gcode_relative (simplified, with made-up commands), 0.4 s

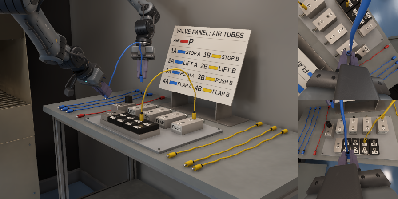R 140 -64 166, 40 61 -68, 84 -55 0, 13. L 248 187 176, -3 -36 -93, -100 9 0, 13. Base. Camera 391 -1340 472, -7 96 -25, 100 7 -1

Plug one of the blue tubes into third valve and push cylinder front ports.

T1 G91 G1 X15.2 Y-9.4 Z-7.2 A3.7 B-2.4 C-3.0 S0.0
T2 G91 G1 X28.8 Y-40.3 Z-8.2 A-3.5 B0.1 C10.7 S0.0
